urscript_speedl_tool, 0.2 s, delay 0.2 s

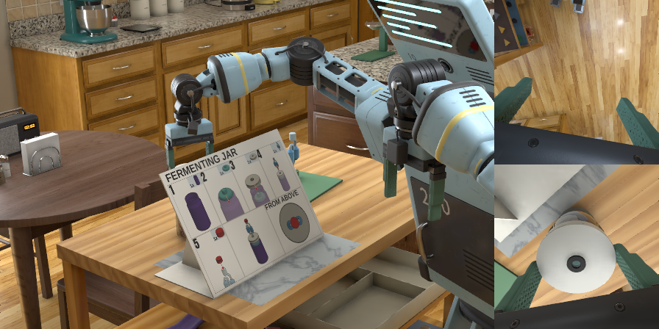R -165 704 1982, 0 100 0, -91 0 -41, 91. L 263 532 1299, 0 100 0, 45 0 -89, 110. Base. Camera 886, -1 33 94, 100 3 0

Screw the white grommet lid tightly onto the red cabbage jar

speedl(in_tool([0.000, 0.000, 0.000, 0.00, 0.00, 0.00]), a=5) # right
rq_move(66) # right
speedl(in_tool([0.000, 0.000, 0.000, 0.00, 0.00, 0.00]), a=5) # left
rq_move(0) # left
set_base([0.000, 0.000, 0.00])
